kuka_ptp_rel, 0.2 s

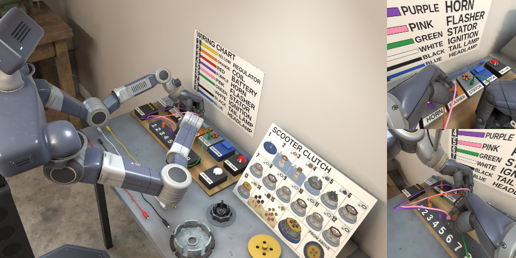R joints 29 72 -87 70 93 -43 19, 588 9 91, -23 50 -84, 91 41 -1, 0, tips 14 35 124, 16 58 126, 7 44 67, -10 41 60, -21 40 54. L joints -6 56 3 45 31 -67 1, 697 22 92, -11 -54 -84, -98 19 0, 0, tips 14 -35 125, 16 -58 126, 7 -44 67, -10 -42 60, -21 -41 54. Torso joints 561. Base. Camera -101 -1022 1114, 46 62 -63, 82 -57 4

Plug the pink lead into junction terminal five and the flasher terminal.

R: PTP_REL {A1 0.07, A2 -0.61, A3 -0.25, A4 0.07, A5 -0.43, A6 0.41, A7 -0.07}
R: GRIP(0.0)
L: PTP_REL {A1 -0.03, A2 0.50, A3 -0.47, A4 -1.32, A5 -0.71, A6 0.49, A7 -0.10}
L: GRIP(0.4)
